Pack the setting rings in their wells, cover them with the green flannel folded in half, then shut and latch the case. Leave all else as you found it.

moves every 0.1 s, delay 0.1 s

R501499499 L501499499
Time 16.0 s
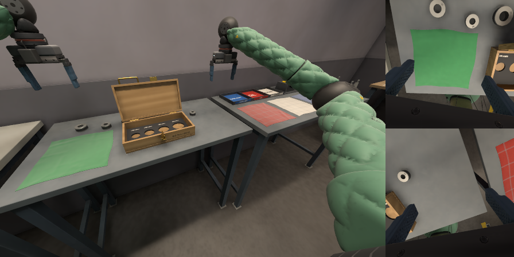C535 R537547430500600500597500523110e626545357 L375540367500600500597500523110e316539269 E487534

E510500
E536501
L500498499 E568501
E593501
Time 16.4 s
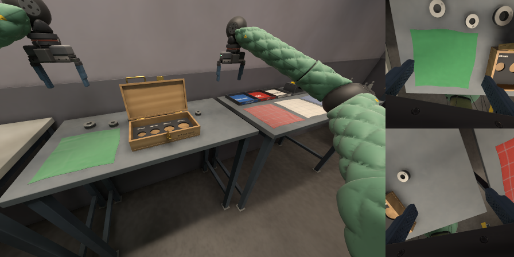C535 R553547426500600499599500516110e636545347 L386540376500600500599500516110e320539283 E491534

E598501
E582501
E551501
hold
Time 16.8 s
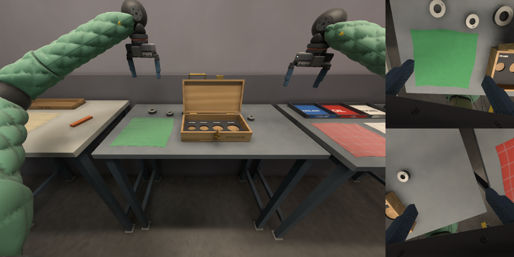C535 R624547391500600499597500477110e671545286 L450539407500600500597500477110e354539346 E513534

hold
hold
hold
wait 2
L499503501e503500502
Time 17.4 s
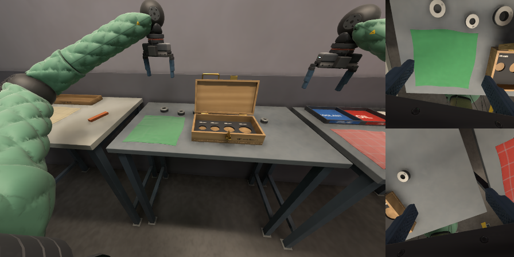C535 R632547384500600499596500472110e674545277 L460539409500600500596500472110e361538353 E516534

L498508505500499500493e501498500
R499498499 L496516510500497500500e498494497
L495523515500496500488e497490496
L494527518501496500500e498489496
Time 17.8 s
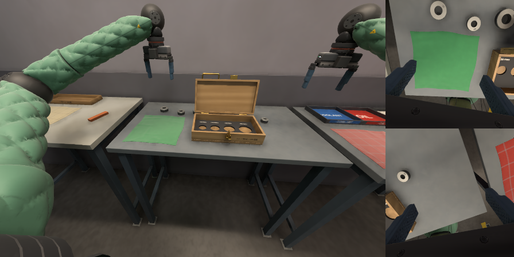C535 R632547384500600499596500472110e674545277 L459543411500600499597500474103e359536352 E516534

L495527519501496500495e500495499
L494527518500496500500e502505503
L494527517500496499494e503511505
L494529518501496499500e504513506
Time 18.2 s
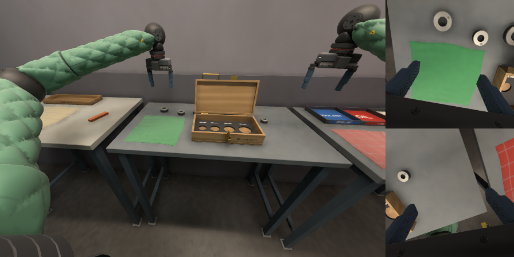C535 R632547384500600500596500472110e674545277 L457556420499600499598501480093e357535350 E516534

L494528519501496500495
L495527518500496500500
L495527517500496500495
L494527518501496500500
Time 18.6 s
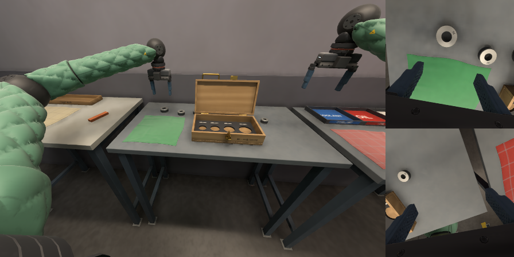C535 R632547384500600500596500472110e674545277 L454569428500600499599500486082e357539351 E516534

L494525517501496500500
L495519513
L497512507500498500500
L499504502
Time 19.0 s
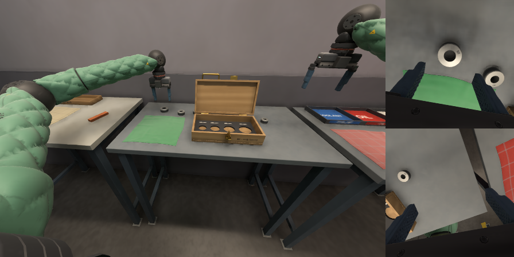C535 R632547384500600499596500472110e674545277 L452580435500600500600500491077e358544352 E516534

L500500500500500500503
hold
L500498499501500500496
hold
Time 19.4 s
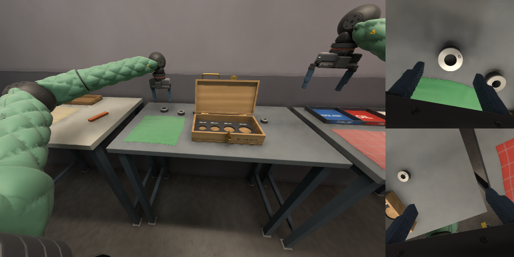C535 R632547384500600500596500472110e674545277 L452582436500600499600500492080e358544352 E516534

hold
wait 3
L501497498
hold
hold
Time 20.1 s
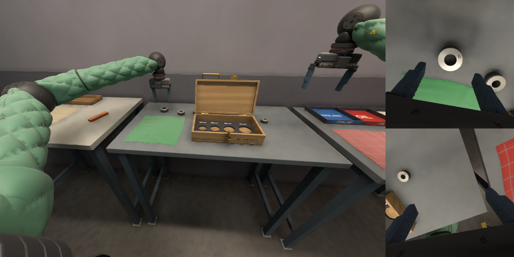C535 R632547384500600499596500472110e674545277 L452581436500600500600500492076e358544352 E516534

L500498499
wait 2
L500501499
L500504499500500500503
L500510499e506502505
L500515500500500500496
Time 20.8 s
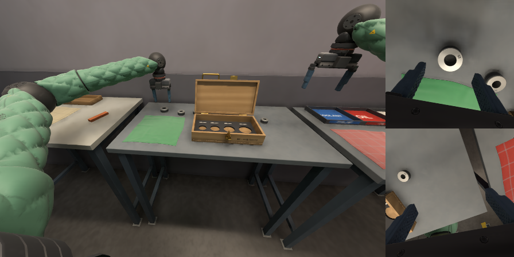C535 R632547384500600499596500472110e674545277 L452582436500600500600500492076e358545352 E516534

L499518500
L499518500500500500492
L500518500
L500517500
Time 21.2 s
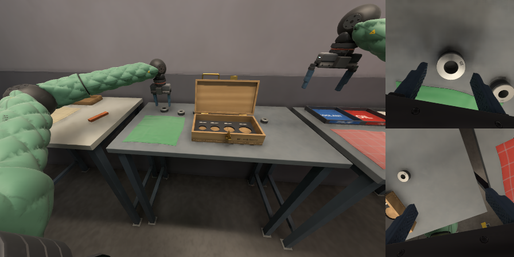C535 R632547384500600499596500472110e674545277 L451590437500600500600500492071e357547352 E516534

L500513500500500501500
L500507500
L501502499500500500500
hold
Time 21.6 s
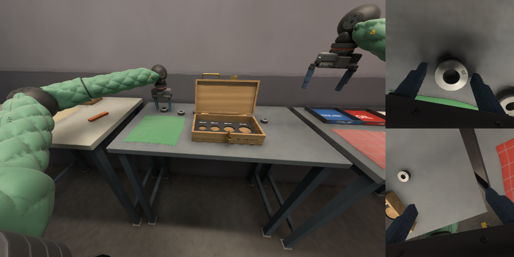C535 R632547384500600499596500472110e674545277 L451596437499600500600501492071e358549352 E516534

hold
L500498499500500500470
hold
hold
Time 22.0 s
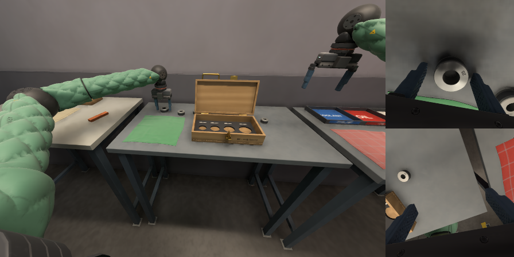C535 R632547384500600500596500472110e674545277 L451597437500600499600500492063e357549352 E516534

hold
hold
hold
L500492498
L501484497
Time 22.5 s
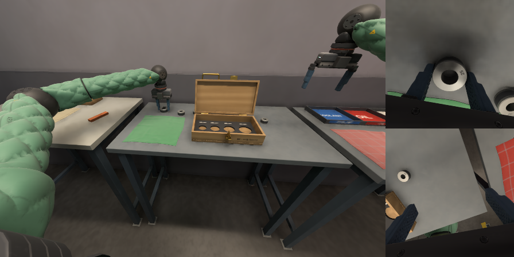C535 R632547384500600499596500472110e674545277 L451597437500600499600500492051e357549352 E516534

L502472493
L503465488
L504468481e502489500
L506476474e499491498
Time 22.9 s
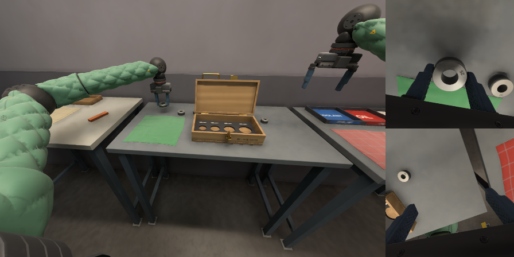C535 R632547384500600499596500472110e674545277 L452586433500600500600500492051e357546351 E516534

L508483467e497496497
L509485461e495498496
L511487457e496498496
L514488457e497498497
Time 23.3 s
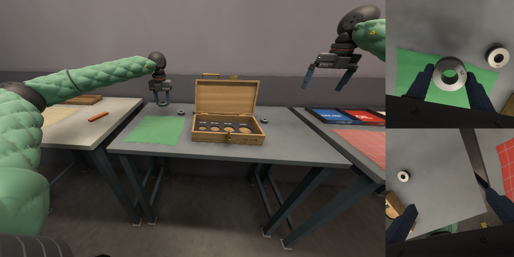C535 R632547384500600499596500472110e674545277 L455579419500600500600500492051e353544348 E516534

L516491460e501499501
L518492465e505497504
L522494466e508497506
L525494467e511497509
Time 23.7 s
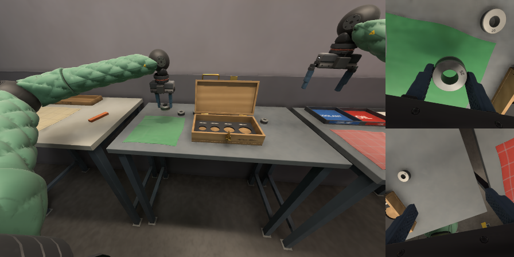C535 R632547384500600500596500472110e674545277 L463576403499600500600501492051e351542346 E516534

L527493468e515496512
L529494469e517495513
L531496470e520496515
L533496473e523495517
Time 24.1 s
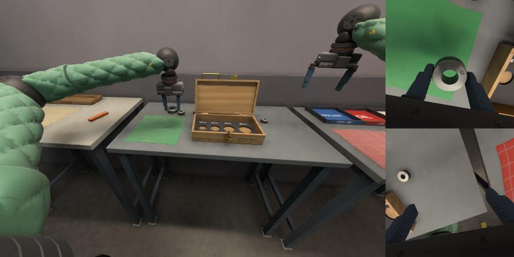C535 R632547384500600499596500472110e674544277 L474574390499600500600501492051e356539349 E516534

L535496478e527494519
L536497482e531494521
L537498486e533495521
L538499489e535496521
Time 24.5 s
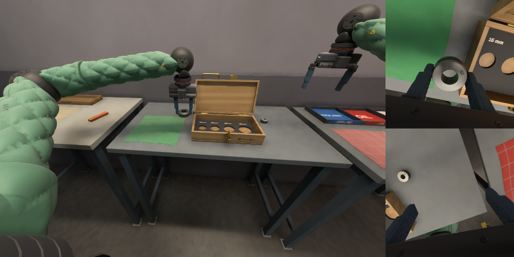C535 R632547384500600499596500472110e674545277 L489574381499600500600501492051e365537356 E516534

L540500491e538497521
L539499494e539496520
L539500495e540498519
L540500496e541499518
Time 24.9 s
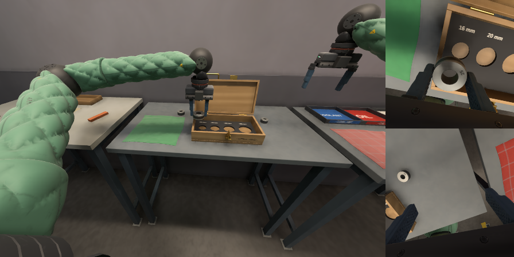C535 R632547384500600499596500472110e674545277 L506575378499600499600501492051e380533364 E516534

L539501497e541500517
L539502498e541500516
L538504500e540502514
L536507501e539505512
